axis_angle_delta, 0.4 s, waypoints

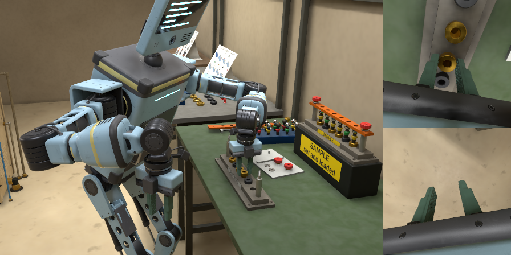R 435 -487 181, 0 1 -100, 100 -6 0, 38. L 452 55 56, 0 0 -100, 74 67 0, 29. Base. Camera 913 -1187 731, -45 82 -36, 88 48 0

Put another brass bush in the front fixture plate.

right rotation: 0.93 -0.36 0.08 0.1
left position: 0.0 0.0 -0.8; gripper: 4.4
base: 0.0 0.0 0.0
